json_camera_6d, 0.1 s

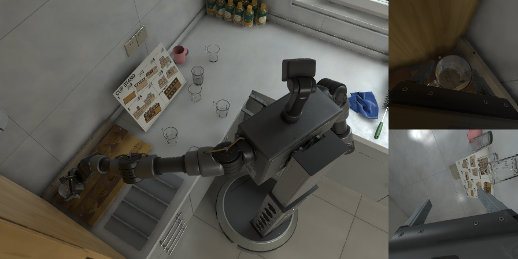R 274 -134 1520, -83 -55 13, -20 49 85, 110. L -629 296 1453, -68 55 48, -32 -82 48, 87. Base. Camera 1468, -5 -49 -87
{"right": {"position": [0.274, -0.134, 1.520], "rotation": [0.527, -0.677, 0.514, -0.196, 0.492, 0.848], "gripper": 0.110}, "left": {"position": [-0.629, 0.296, 1.453], "rotation": [-0.657, -0.174, -0.734, -0.317, -0.819, 0.478], "gripper": 0.087}, "base": [0.000, 0.000, 0.000]}

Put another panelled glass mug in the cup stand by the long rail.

{"right": {"position": [0.274, -0.134, 1.520], "rotation": [0.527, -0.677, 0.514, -0.196, 0.492, 0.848], "gripper": 0.110}, "left": {"position": [-0.622, 0.290, 1.447], "rotation": [-0.657, -0.174, -0.734, -0.317, -0.819, 0.478], "gripper": 0.087}, "base": [0.000, 0.000, 0.000]}
